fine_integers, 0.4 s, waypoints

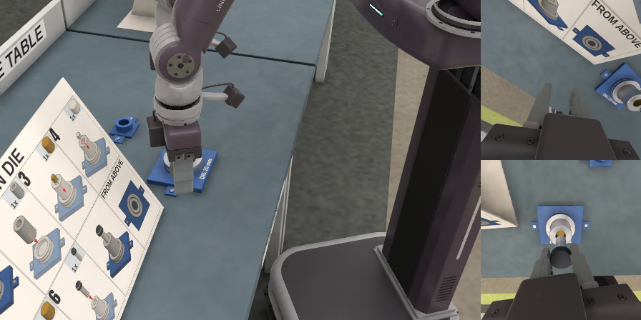R 472 -5 156, 0 0 -100, -31 -95 0, 31. L 504 189 151, 1 0 -100, 0 -100 0, 32. Base. Camera 607 899 781, -21 -74 -64, -97 25 3
47190,-513,15612,31006,-4869,-52,3099,50415,18873,15141,31400,15,86,3171,0,0,0

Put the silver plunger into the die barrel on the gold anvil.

47091,-621,13951,31019,-4871,69,2108,50397,18883,15141,31416,16,84,3171,11,-2,6
